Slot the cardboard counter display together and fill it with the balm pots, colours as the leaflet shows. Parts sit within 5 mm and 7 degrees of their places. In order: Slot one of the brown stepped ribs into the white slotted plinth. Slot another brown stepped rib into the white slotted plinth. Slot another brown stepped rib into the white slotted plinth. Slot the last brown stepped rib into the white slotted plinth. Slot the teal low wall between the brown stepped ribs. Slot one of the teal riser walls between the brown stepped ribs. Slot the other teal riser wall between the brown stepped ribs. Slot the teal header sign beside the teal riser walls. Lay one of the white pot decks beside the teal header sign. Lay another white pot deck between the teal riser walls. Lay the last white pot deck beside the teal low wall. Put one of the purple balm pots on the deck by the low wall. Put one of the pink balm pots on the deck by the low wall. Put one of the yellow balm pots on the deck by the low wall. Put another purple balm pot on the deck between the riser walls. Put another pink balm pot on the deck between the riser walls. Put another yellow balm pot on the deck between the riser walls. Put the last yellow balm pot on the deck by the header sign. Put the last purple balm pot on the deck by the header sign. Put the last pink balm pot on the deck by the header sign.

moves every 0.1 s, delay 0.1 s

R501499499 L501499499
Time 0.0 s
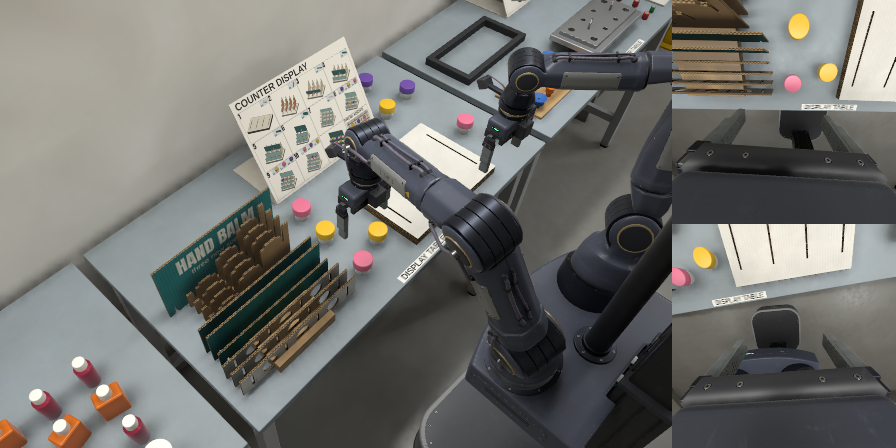C551 R594728481500600500572500570110e671662469 L516740443500600500572500570110e556666377

R501497499 L501497499
R501490499e499491500 L501490500e500491501
R501481500e500482500 L501481500e500482501
R501475500e500477500 L501474499e500477500
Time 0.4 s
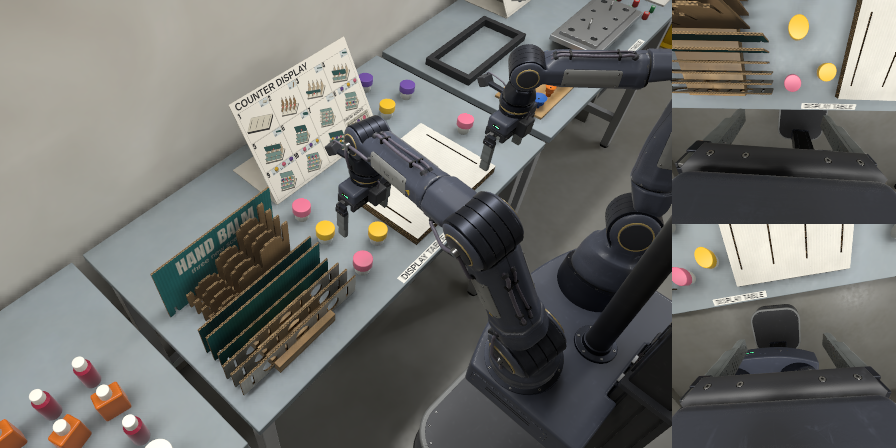C551 R594724481500600500572500570110e671659469 L516736443500600500572500570110e556662377

R501473499e500478500 L501473499e500478500
R501476499e499479500 L501476499e500479500
R501480499e499479501 L501480500e499479501
R501486499e499479501 L501486500e498480501
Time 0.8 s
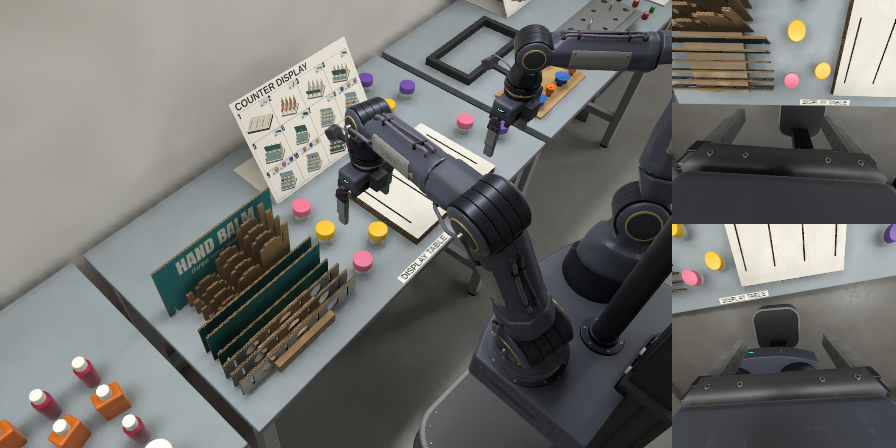C551 R594714481500600500572500570110e671650469 L516726443500600500572500570110e556653377

Le499488501
hold
hold
R501499500
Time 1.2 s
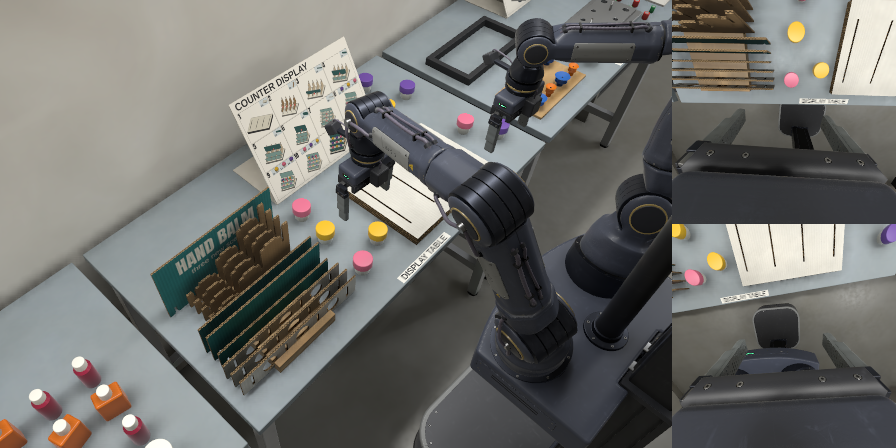C551 R594713481500600500572500570110e671647469 L516725443500600500572500570110e556650377

L501498499
B502499499
B509496497
B522491492
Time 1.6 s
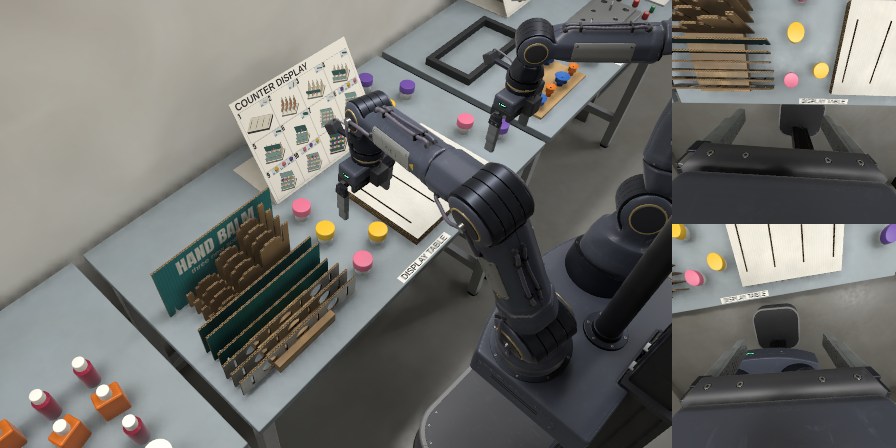C551 R594713483500600500572500569110e671647471 L516724445500600500572500569110e556650379

B536485488
B548479484
B553476482
B555475481
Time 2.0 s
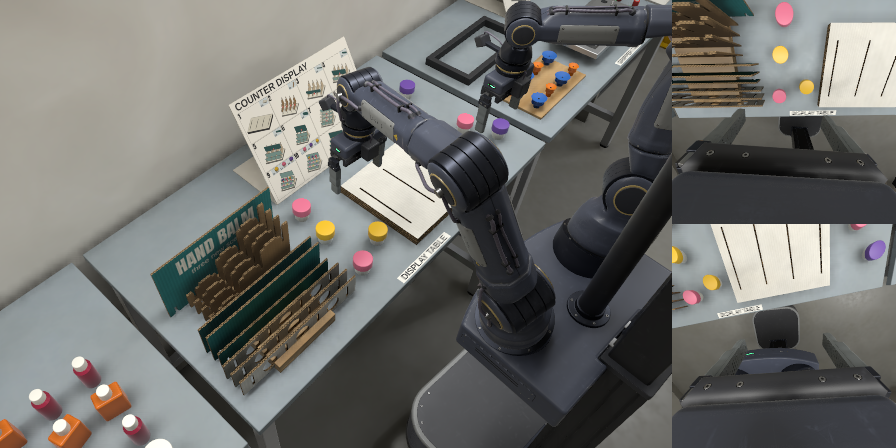C551 R590713503500600500575500566110e667647488 L511725469500600500575500566110e548650401

B554477481
B548479483
B538484487
B525489491
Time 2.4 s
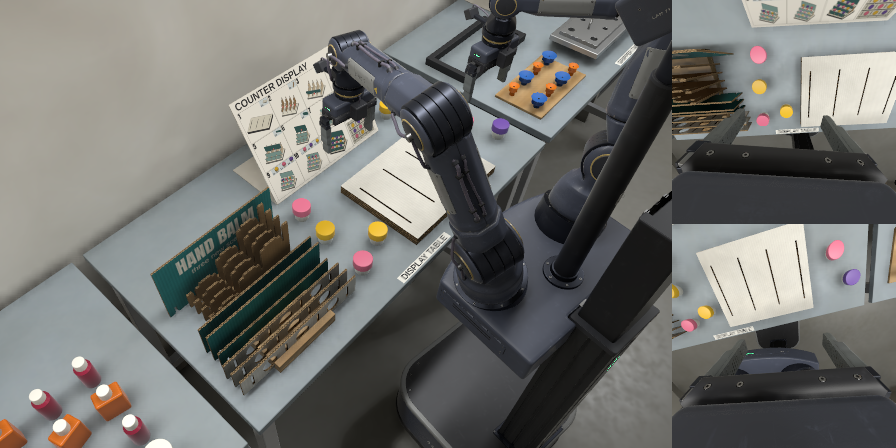C551 R588713526500600500578500562110e664647506 L507725496500600499578500562110e541650425

B512495496
hold
hold
hold
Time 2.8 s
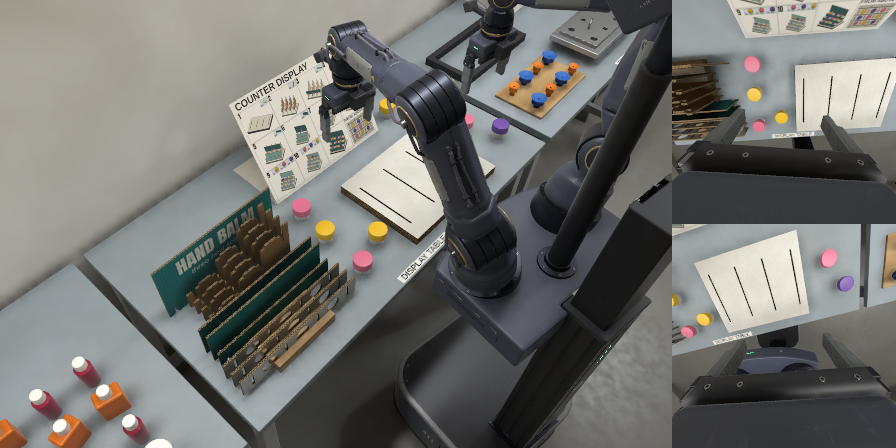C551 R588713528500600500578500562110e664647509 L507724498500600500579500562110e540650429

hold
hold
hold
hold
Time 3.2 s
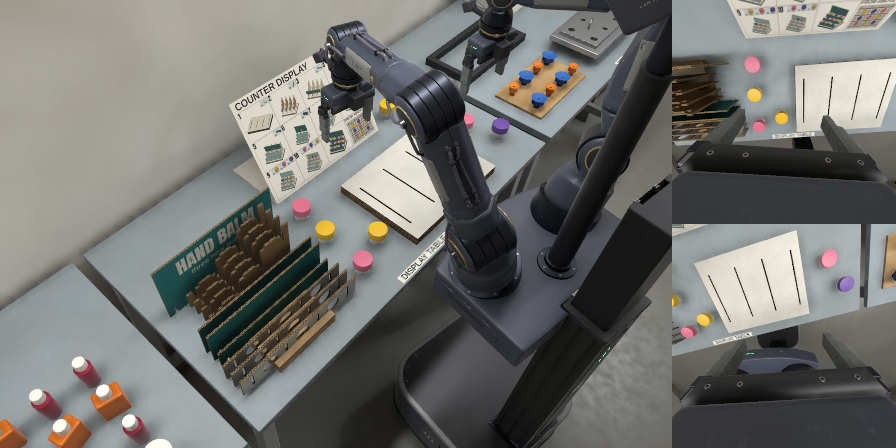C551 R588713529500600500579500562110e663647509 L507724499500600500579500562110e540650429

R510501513501501501500 L496502492500505500460
R520503528503502502500 L491505484500510500460
R529504539504504503500 L486508474500514500460
R531504543505504503500 L484509469500517500500
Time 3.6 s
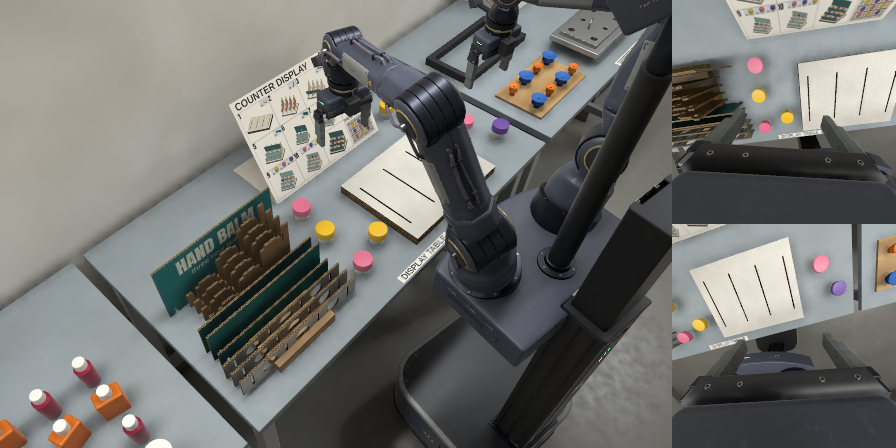C551 R594714538498600503580500560110e668647508 L503726493500600500585500552103e540650426

R532504545505504503500 L481510466500519500460
R532505545505504502500 L481510467500519500460
R532504544505504503500 L481511467500519500460
R531504544505504503500 L482510468500519501460
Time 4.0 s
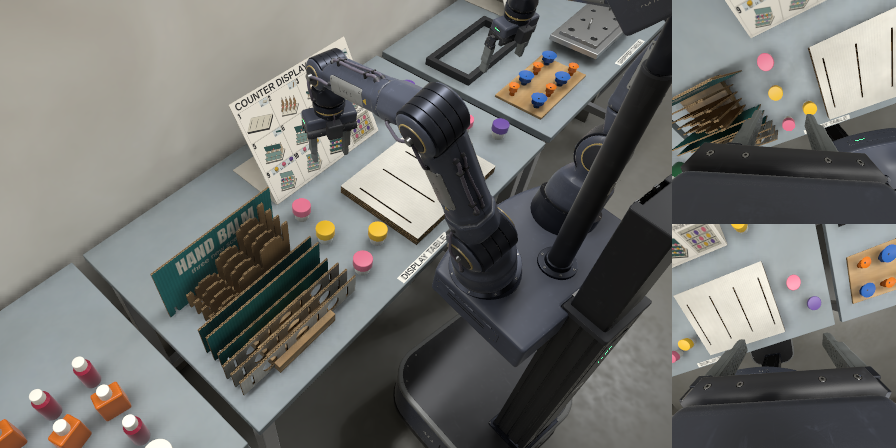C551 R607716558494599509584500555110e673647505 L495731479501600500596500527048e540650419

R532504544505504503500 L482510467500520501466
R531504543505504502500 L481510467500520500500
R527503537504503502500 L481511466500519500500
R519502527503502502500 L481510468500519500500
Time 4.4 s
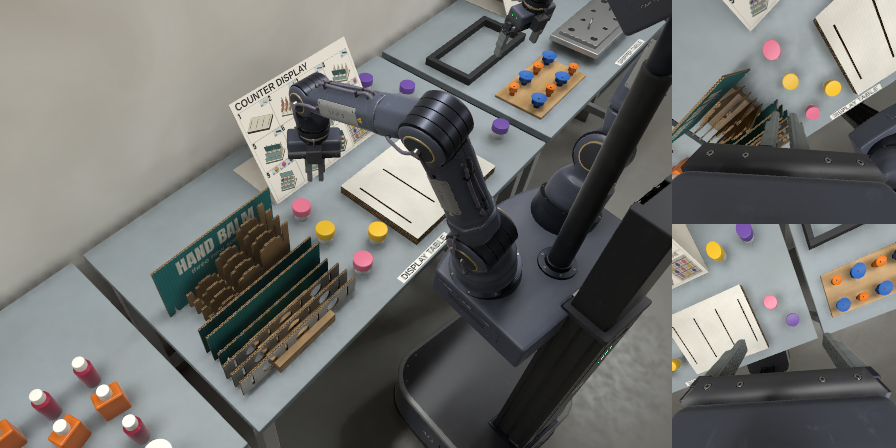C551 R619718575491598516586500551110e673648506 L488736466500600500600500499014e541650415

R511501515 L481510467500520501500
L481510467500520501500
L482510466500519500500
L481511466500519500500
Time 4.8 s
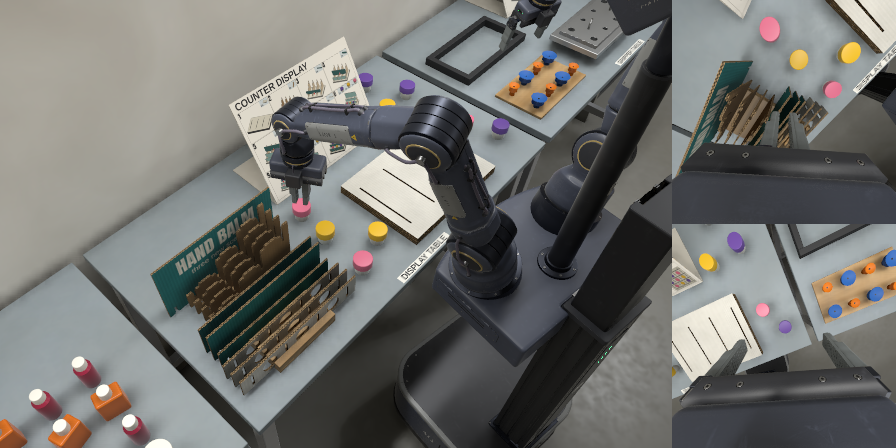C551 R622719579490598517587500550110e673648507 L480740452500600500596500471014e540650413

L481511467500520500500
L481510468500520501500
L481509468500519501500
L483509469500518500500
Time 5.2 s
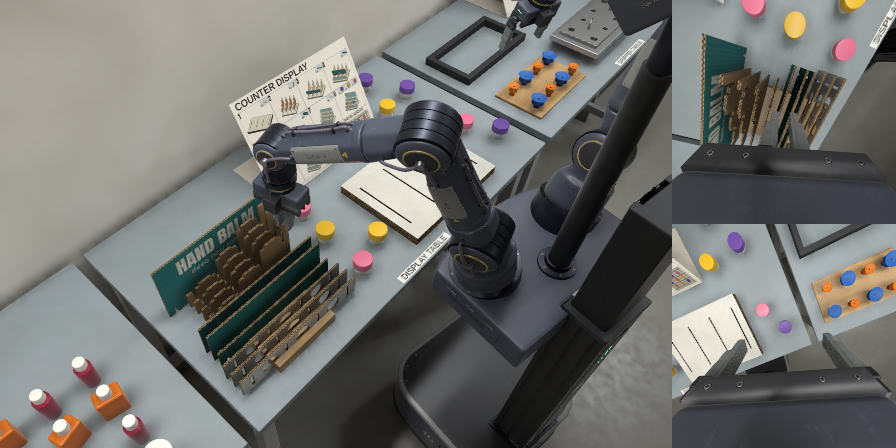C551 R622718579490598517587500550110e673648507 L472745439500600500584500446014e537652412

L486508475500515500500
L490506482500511501500
L495502490
hold
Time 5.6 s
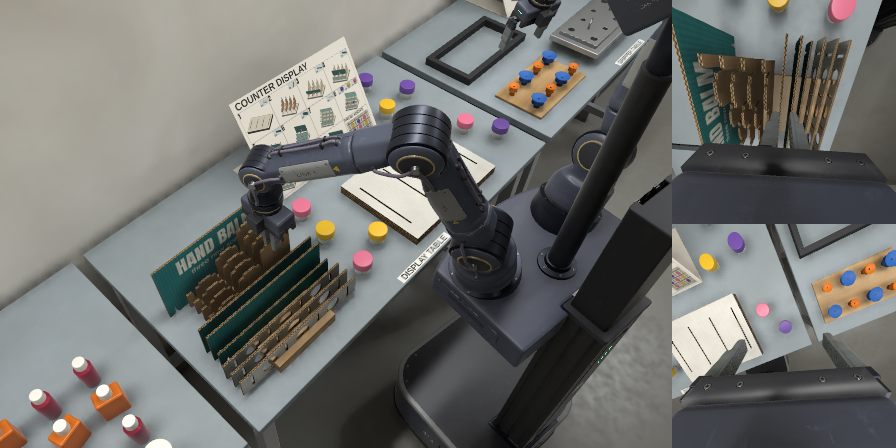C551 R621718579490598517587500550110e673648507 L467748431500600500574501433014e534653412

hold
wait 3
R502499499 L502499499
hold
hold
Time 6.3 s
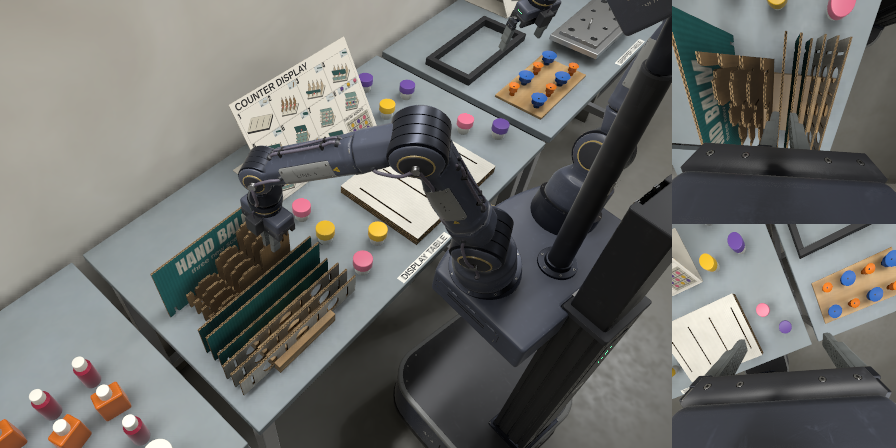C551 R622718579490598517587500550110e673648506 L467747431500600500574501433014e535653411

L501499500
hold
L499500501
L491506507
L484513514
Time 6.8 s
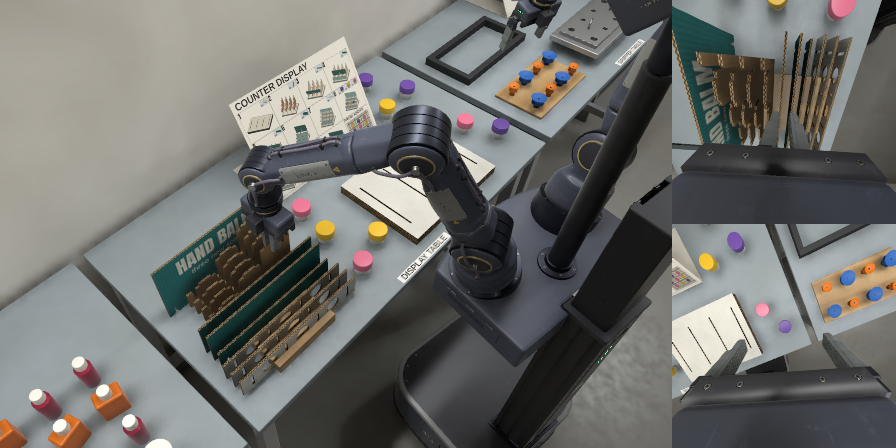C551 R622718579490598517587500550110e673648506 L466748432499600500574501433014e533654412

L485521514
L490527509
L496531503500500500500
L499531500
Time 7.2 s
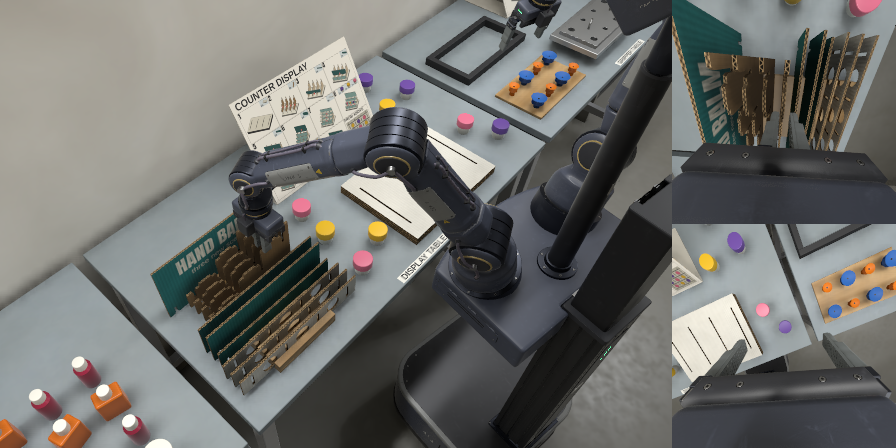C551 R622718579490598517587500550110e673648506 L461759437500600500574500433014e524659417

L501528499
L501524499500500500486
L501514499
L501506499
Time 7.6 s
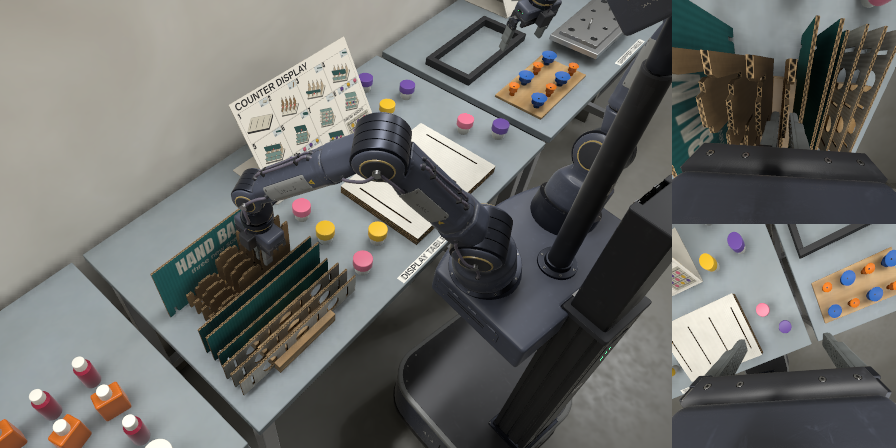C551 R622718579490598517587500550110e673648506 L461769436501600500574499433005e520663418

hold
hold
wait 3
L501487499
L501472499
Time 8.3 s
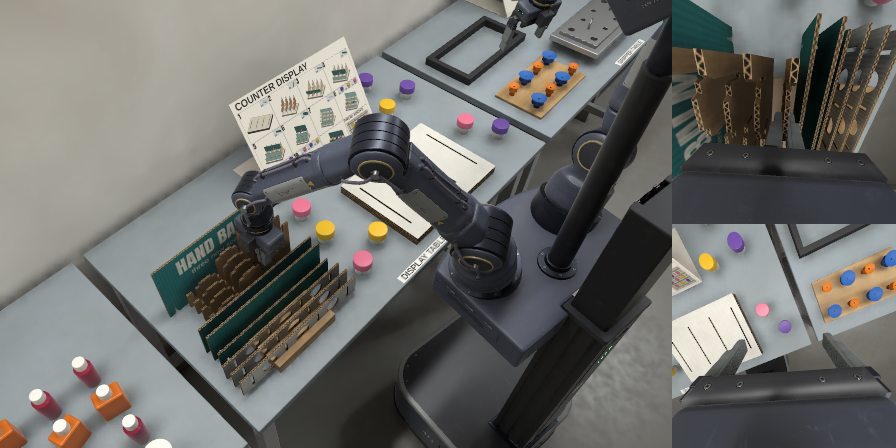C551 R622718579490598517587500550110e673648506 L460769436500600500574500433005e520662418

L501457499
L502450500
L505448504
L509450509500499500500
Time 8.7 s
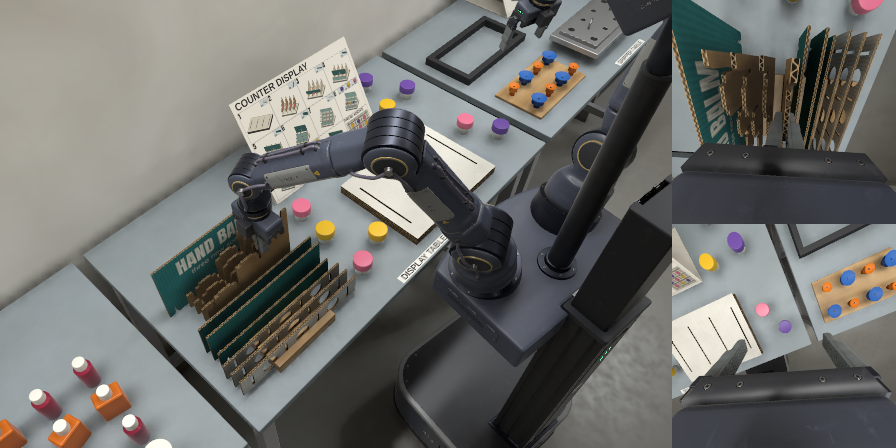C551 R622718579490598517587500550110e673648506 L461751436500600500574500433005e529656415

L520462520500496499500
L531473531500493498500
L539486539500492498500
L541494541500491498500
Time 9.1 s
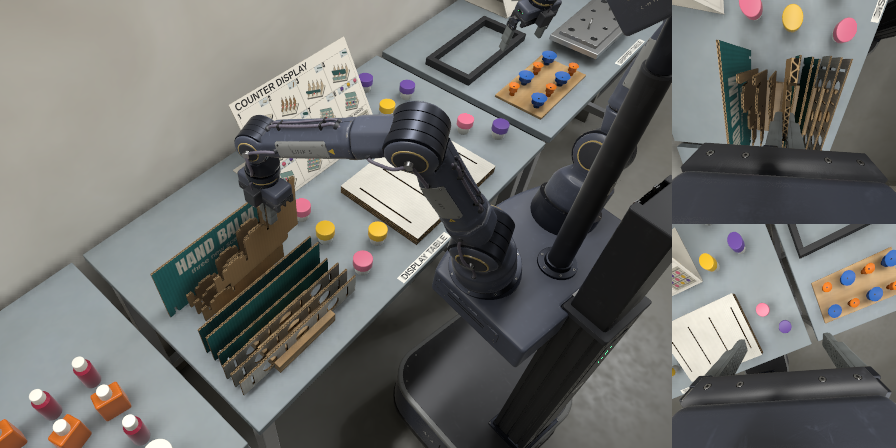C551 R622718579490598517587500550110e673648506 L470737446501600500579499439005e537652414

L541499541500492498500
L542501542500491498500
L541501542501490498500
L540501541501489497500
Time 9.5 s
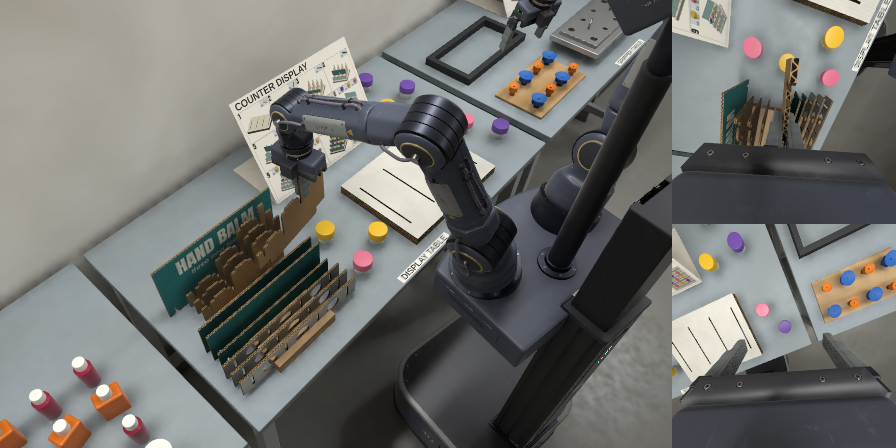C551 R622718579490598517587500550110e673648506 L487737464504600500586497449005e539650415

L540502541501485496500
L540504540500482496500
L540504540500480496500
L540504540500480495500
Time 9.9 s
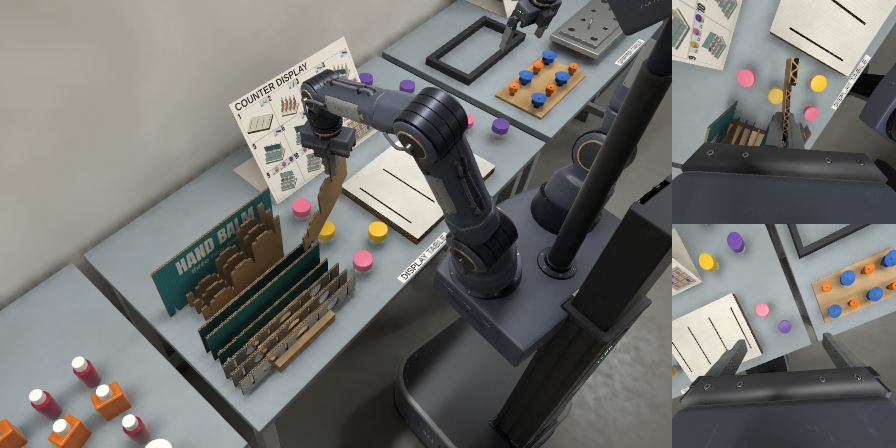C551 R622718579490598517587500550110e673648506 L503738482508600502595493469005e539650421

L539505540501480495500
L539506540501480496500
L539506539501480496500
L538506539501480496500
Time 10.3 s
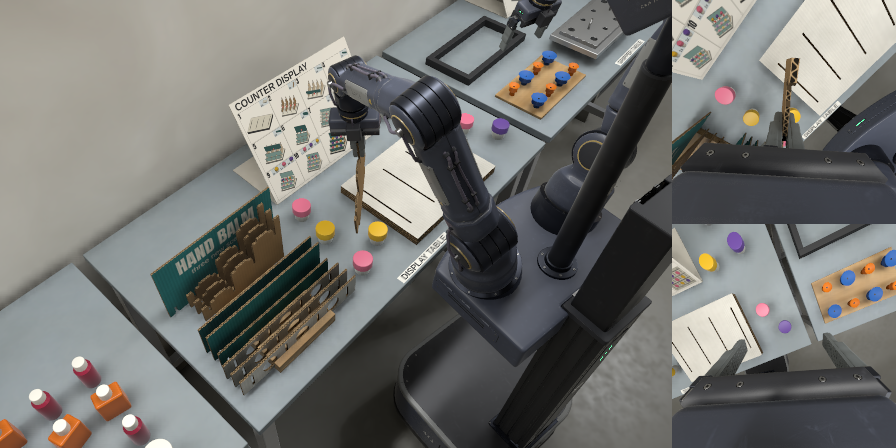C551 R622718579490598517587500550110e673648506 L519741499513599505599487497005e538651430

L538507540501480495500
L539508540501480495500
L539509540501481496500
L540510541501481496500
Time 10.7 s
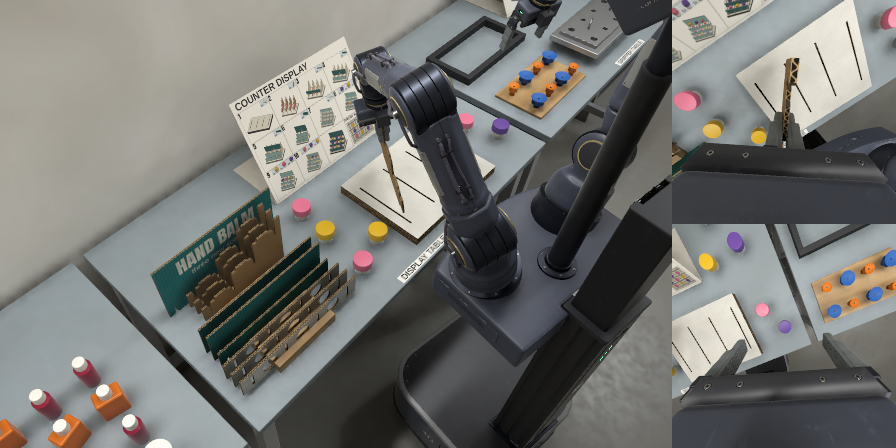C551 R622718579490598517587500550110e673648506 L534744516517598510595481525005e539653442

L539511541501481496500
L538511541501481496500
L539512542501480496500
L540513542501480496500
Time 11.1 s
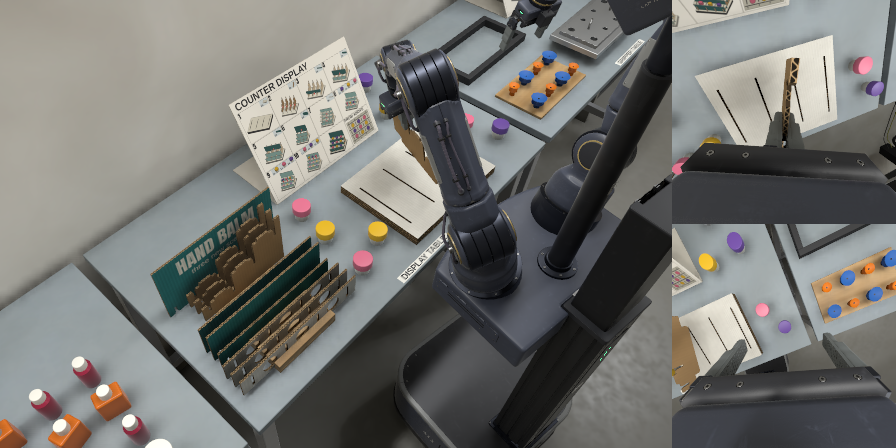C551 R622718579490598517587500550110e673648506 L551749534519597516583476550005e544656457

L539513540501481496500
L537514539501483496500
L532515534501489497500
L524515527
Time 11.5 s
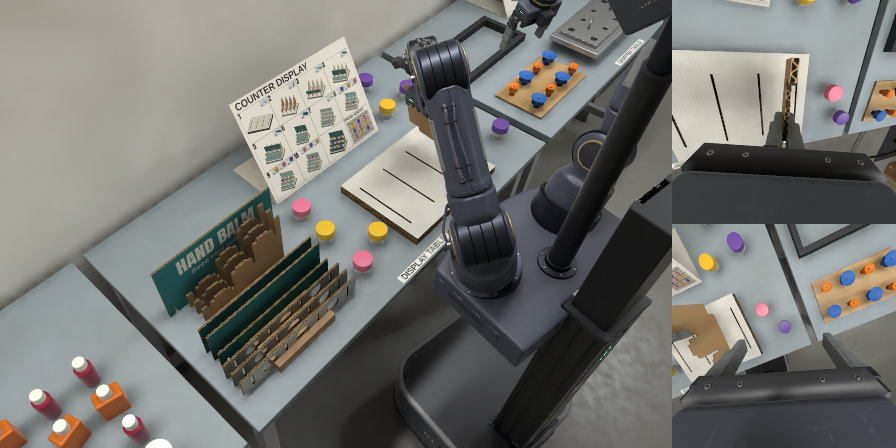C551 R622718579490598517587500550110e673648506 L567755551519596521566471569005e552662471

L514510515
hold
L500499498500499500500
hold
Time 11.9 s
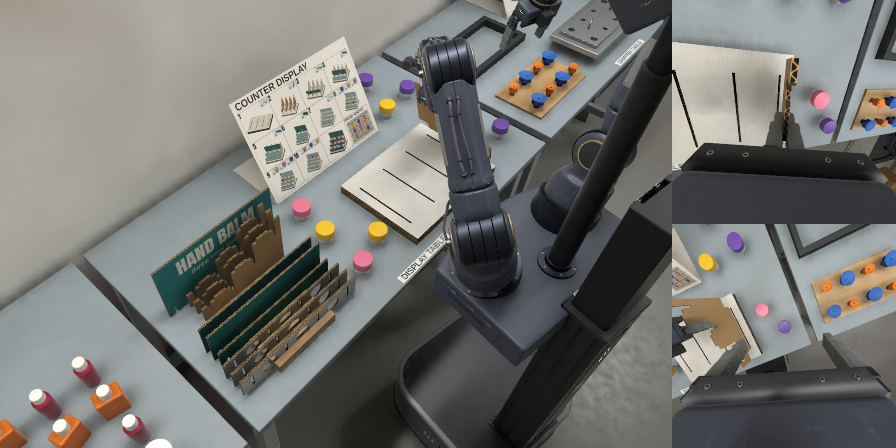C551 R622718579490598517587500550110e673648506 L572759557519596522565471570005e555664475

L499499499500500500500
hold
hold
hold
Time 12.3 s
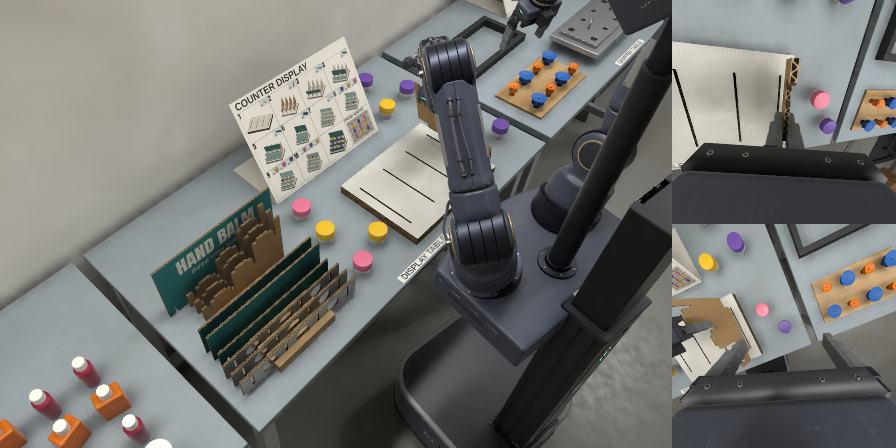C551 R622718579490598517587500550110e673648506 L571759557519596522565471570005e555664475

hold
L499499497
hold
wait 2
L500507499
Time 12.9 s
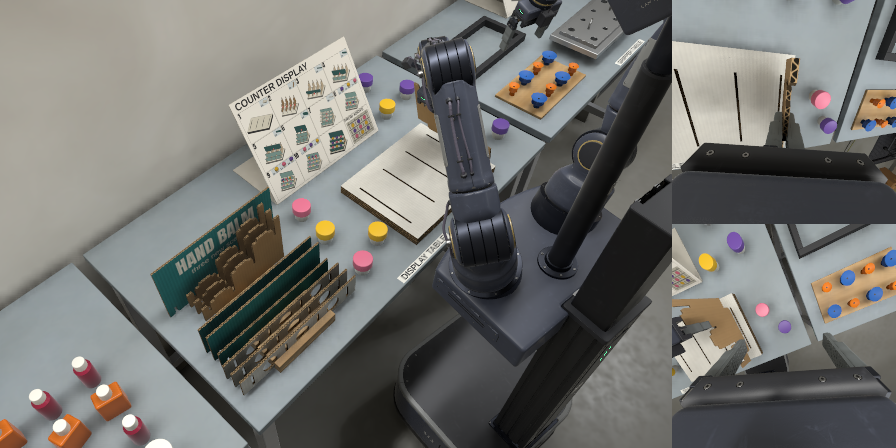C551 R622718579490598517587500550110e673648506 L571759556519596522565471570005e554664475

L500514499
L499516499
L499510499
L499506498
